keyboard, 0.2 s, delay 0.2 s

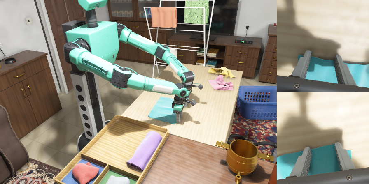R 204 872 1125, 0 100 0, -40 0 -92, 47. L 280 873 1292, 0 100 0, -45 0 -90, 46. Base. Camera 1668, -3 51 86, 100 7 0

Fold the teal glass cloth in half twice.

R> a1 f1 L> d1 e1
